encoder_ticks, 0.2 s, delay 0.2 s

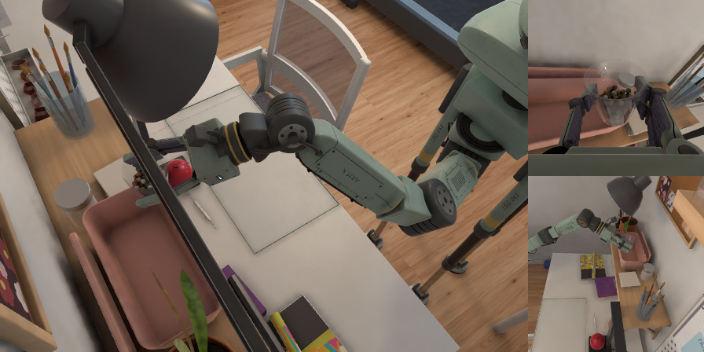R joints -21 113 57 56 110 64 -32, 981 -153 509, 87 -33 -36, -26 -94 22, 60. Torso joints 530. Camera 1037 247 1086, -32 -44 -84, -84 54 3
1808,3335,2697,2680,3296,2771,1679,60,530

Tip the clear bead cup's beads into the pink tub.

1849,3313,2692,2613,3331,2709,1518,48,530
